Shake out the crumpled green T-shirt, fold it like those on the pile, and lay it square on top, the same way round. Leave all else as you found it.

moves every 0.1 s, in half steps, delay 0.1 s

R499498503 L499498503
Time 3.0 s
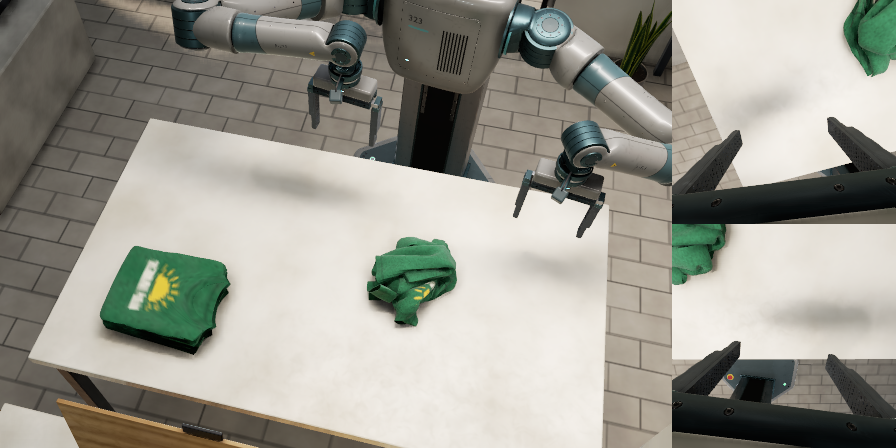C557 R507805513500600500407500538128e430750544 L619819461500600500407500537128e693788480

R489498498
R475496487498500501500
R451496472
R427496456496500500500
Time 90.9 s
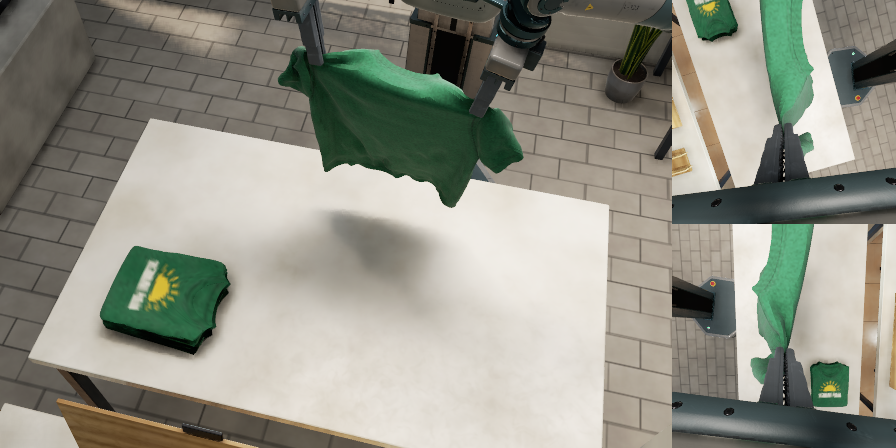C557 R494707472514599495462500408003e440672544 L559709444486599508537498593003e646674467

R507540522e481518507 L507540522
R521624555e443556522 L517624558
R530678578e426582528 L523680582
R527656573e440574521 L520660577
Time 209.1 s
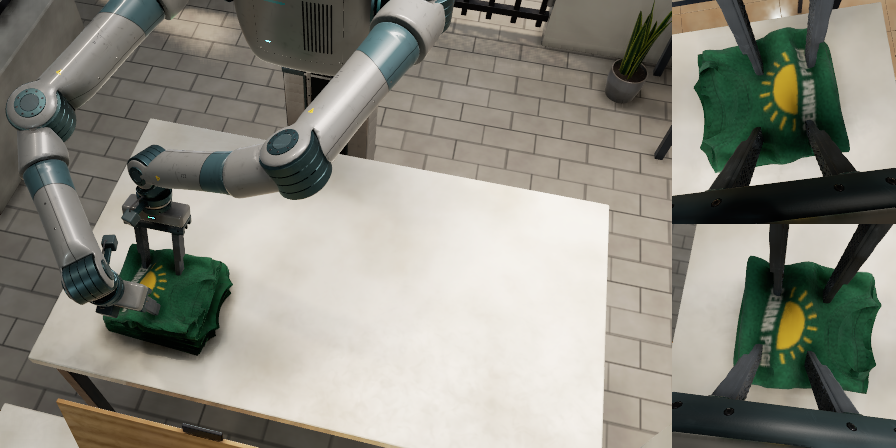C557 R400831417507596529597499477064e366745475 L409831440493596471403500522064e486730435

R501498502500500500512 L503498501500500500512
hold
R504500502498500501512 L501500502500500500512
hold
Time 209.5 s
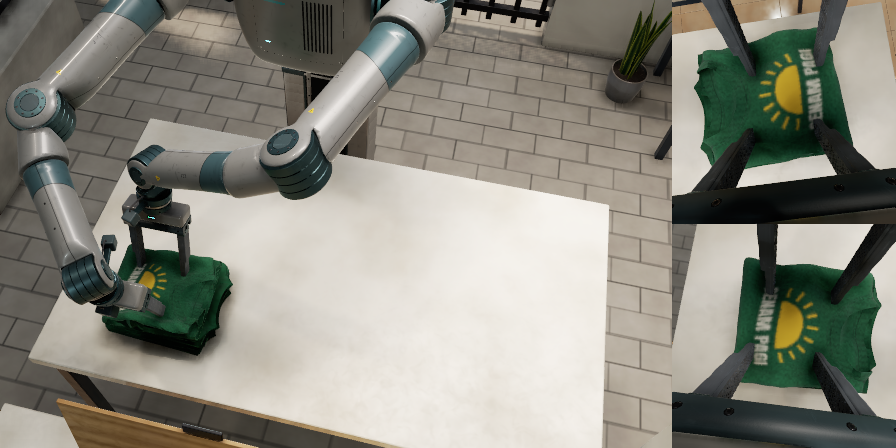C557 R400831417508596529597499477088e366745475 L409831440493596471403500522088e486730435

R502500503500500500510 L501500502500500500510
hold
hold
hold
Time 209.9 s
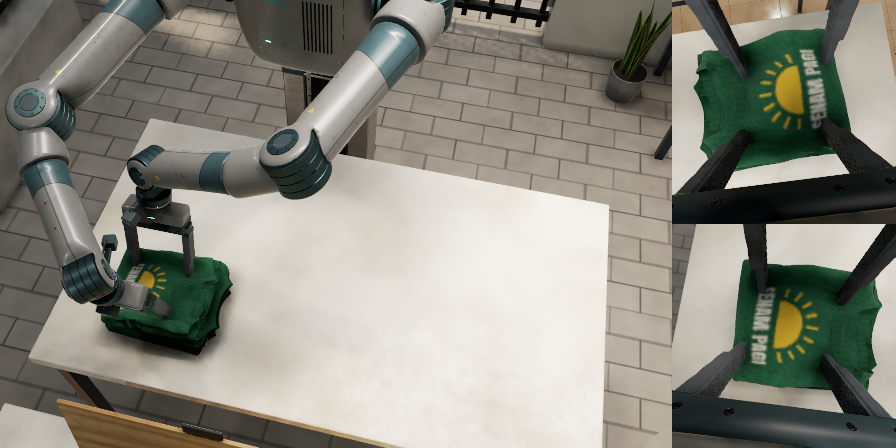C557 R400831417507596528597499477110e365745475 L409831440493596471403500522109e486730435

R502486499 L504486502
R502472496 L503472505
R503450493499500503500 L504452507
R502434492 L507440512
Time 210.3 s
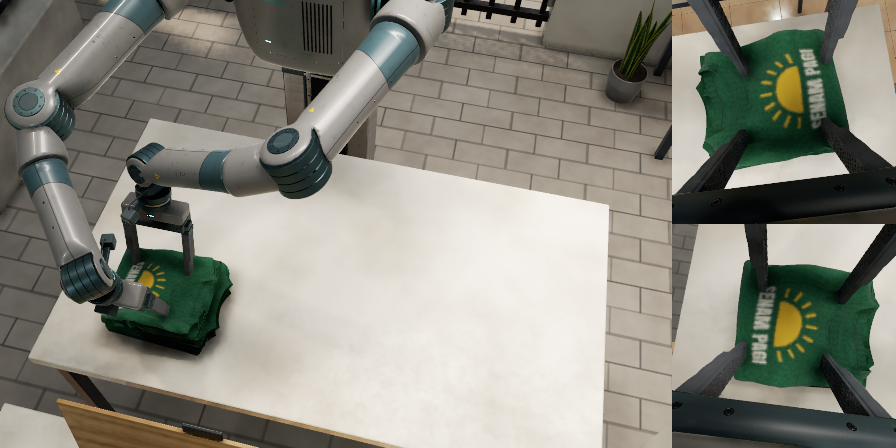C557 R400828416508596529597499477110e365744475 L409829440493596471403500522110e487729435

R502426492495498503500 L511432517502500499500
R501424490490498504518 L513430520506500498518e511456491
R504426488486500504500 L514432526511500498500
R506428487483500503500 L514432534512500497500
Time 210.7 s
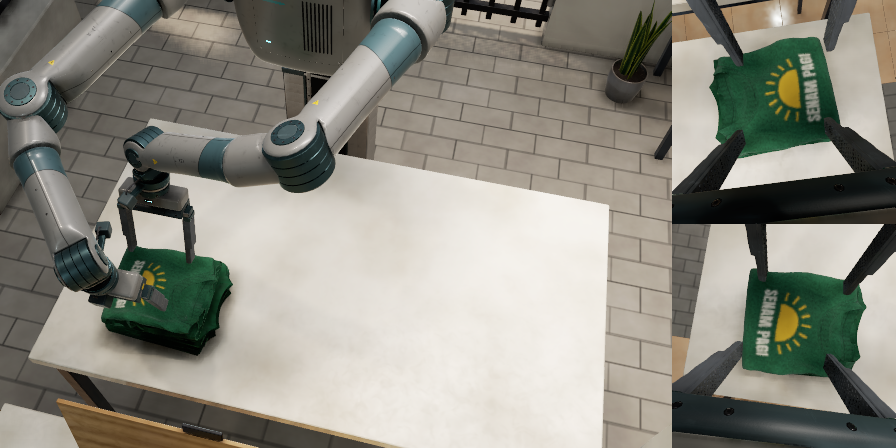C557 R400817414505597525597500478128e364739475 L410818442494596473403500522128e488723433

R512432485481500503500e483460506 L518436540514500496500
R516432485481500503500 L523438547514500496500
R521434484479500504500 L528442548515498498500
R526438486482500505500 L533446548515500498500
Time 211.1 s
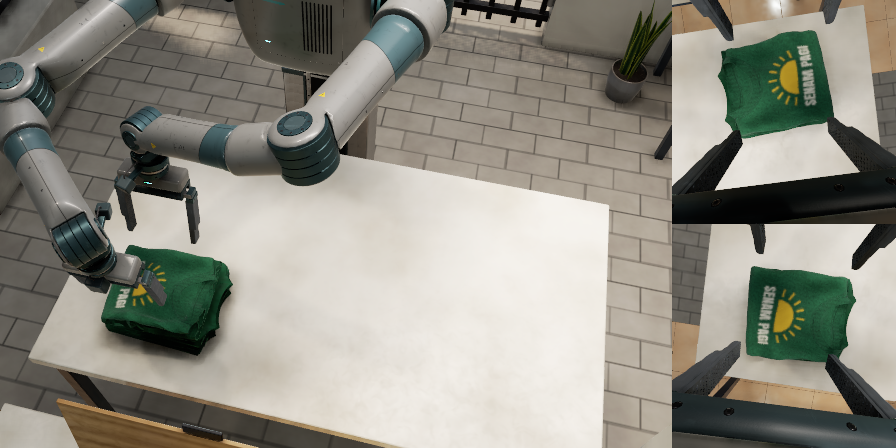C557 R401806412503599515597500478128e360732477 L413808449496598481403500522128e490716431

R526448488483500503500 L531454542512500497500
R520458490488500503500 L526466533510500496500
R513474494 L517478523
R506488498
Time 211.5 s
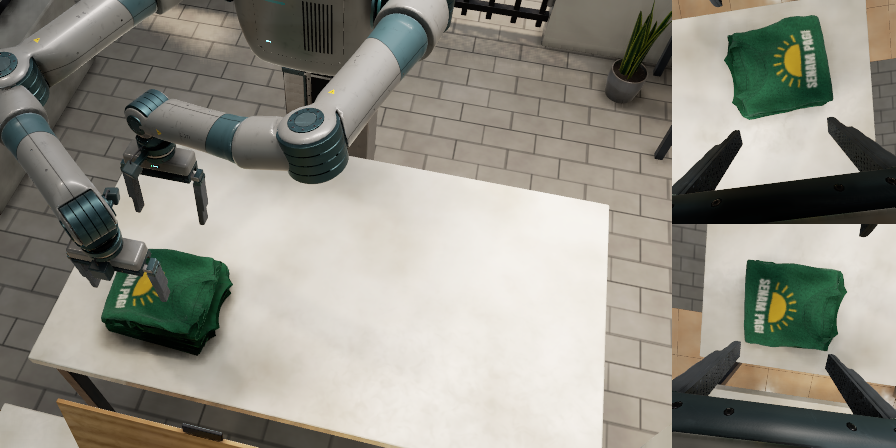C557 R405797409501600505597500478128e358727477 L418801455497599487402500522128e494712430

hold
L503498501
hold
hold
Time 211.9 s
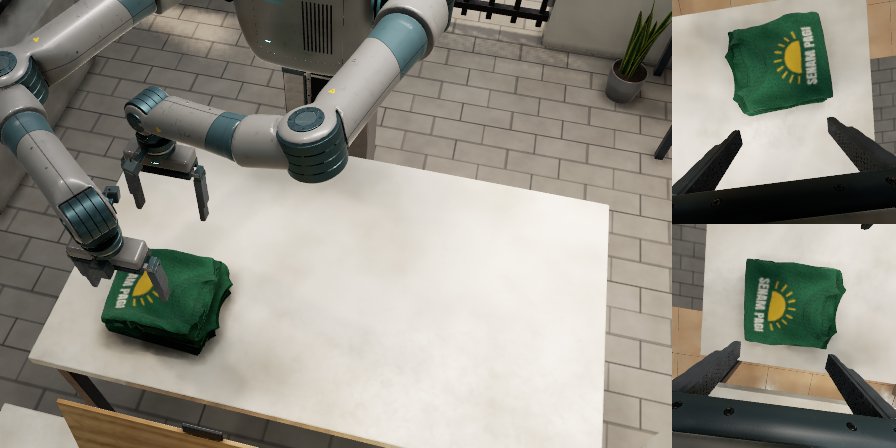C557 R405797409501600505597500478128e358727477 L418800456498599488402500522128e494712430

B497500500
B489500500
B477500500
B465500501
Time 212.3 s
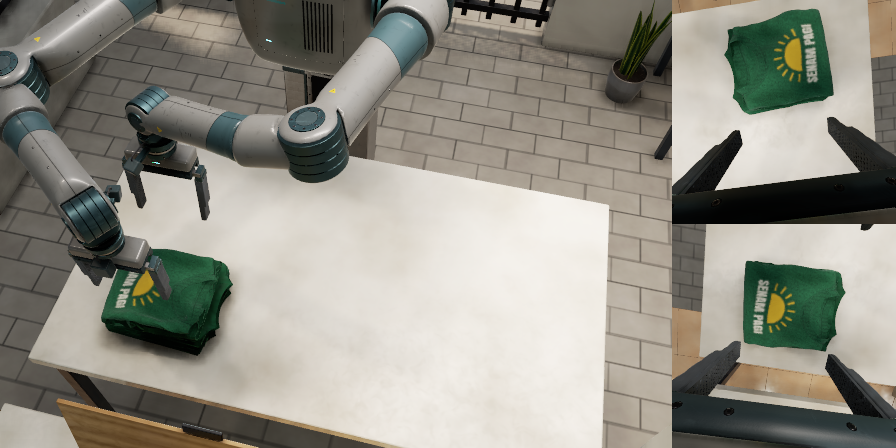C557 R405798411501600505597500478128e359727479 L419801458498599488402500522128e495712431

B454500501
R505492508 B446500501
B440500501
B437500501
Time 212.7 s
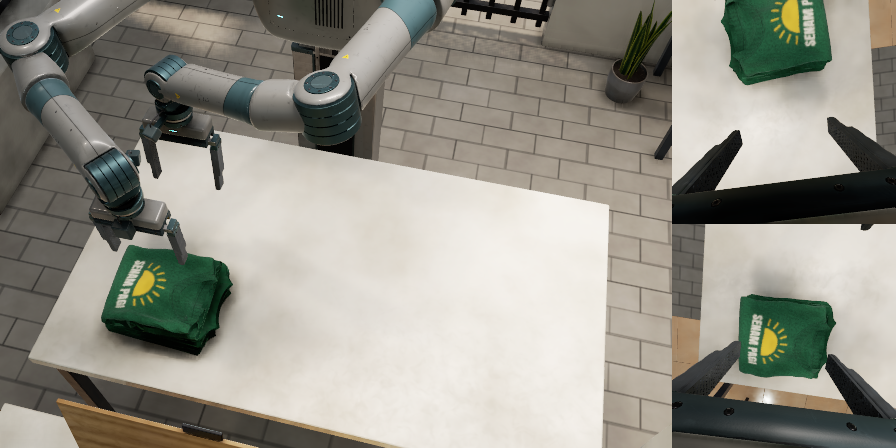C557 R412796432501600505598500478128e364726497 L425800479498599488402500522128e500712449

B435500501
B436500501
B440500501
B446500500
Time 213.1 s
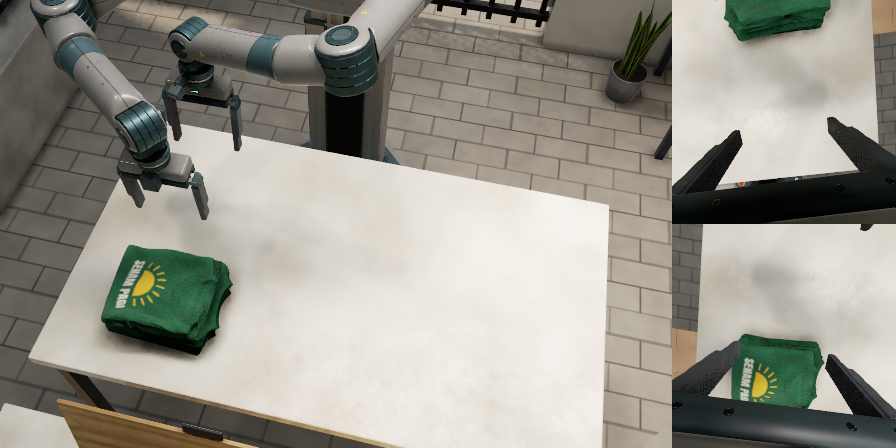C557 R420797459501600505598500478128e372727523 L433800506498599488402500521128e508712476

B454500500
B464500501
B475500501
B487500500
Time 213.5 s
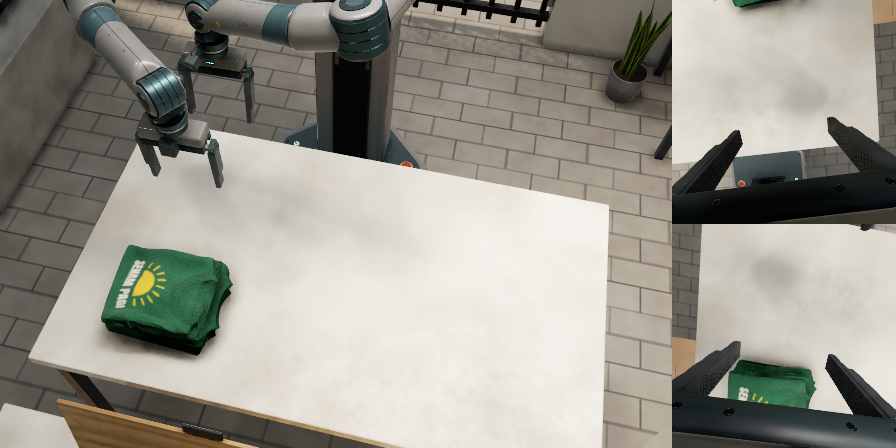C557 R425796476501600505598500478128e378727542 L438800524498599487402500521128e514712496

hold
hold
hold
hold
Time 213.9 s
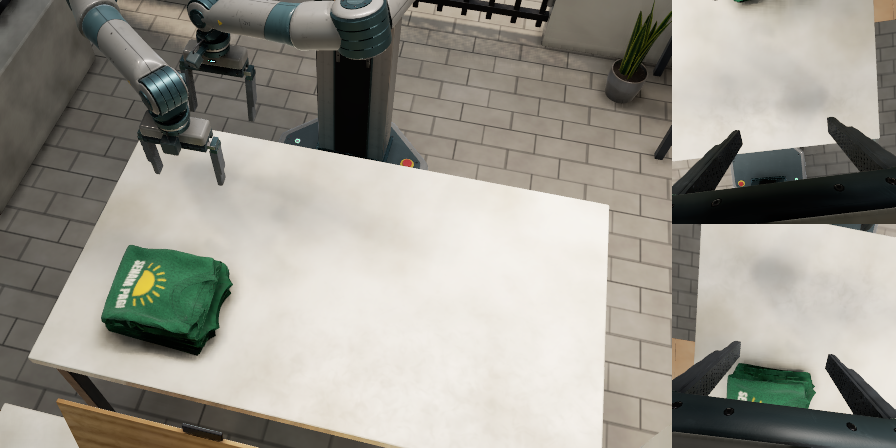C557 R425797477501600505598500478128e379727545 L438801524498599488402500521128e515712499

hold
hold
hold
hold
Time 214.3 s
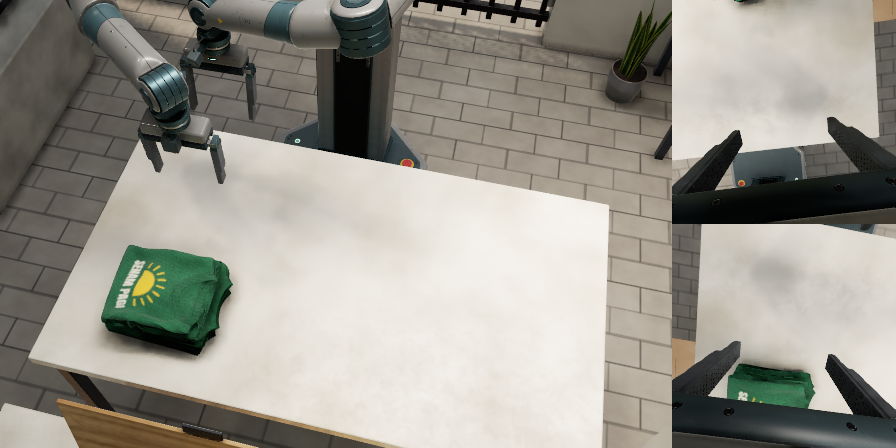C557 R425797478501600505598500478128e378726546 L438800525498599488402500521128e515712499

hold
hold
hold
hold
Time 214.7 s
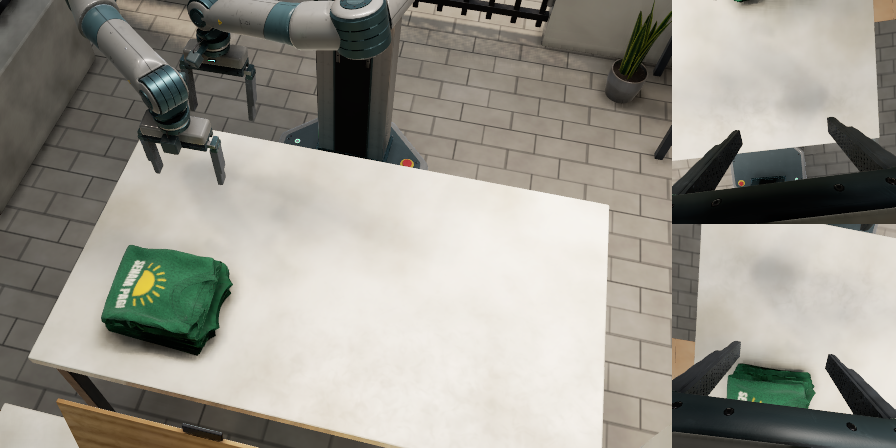C557 R425797478501600505598500478128e378727546 L438800525498599488402500521128e515712499

hold
hold
hold
hold
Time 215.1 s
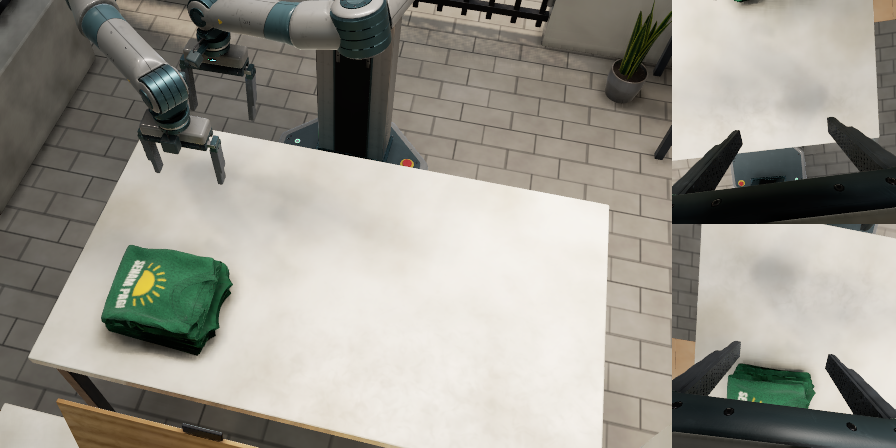C557 R425797478501600505598500478128e378727546 L438800525498599488402500521128e515712499

hold
hold
hold
hold
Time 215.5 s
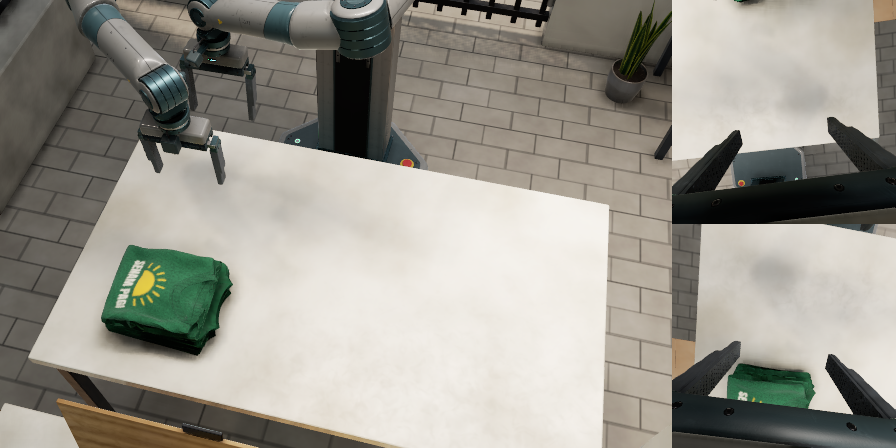C557 R425797478501600505598500478128e378727546 L438800525498599488402500521128e515712499

done
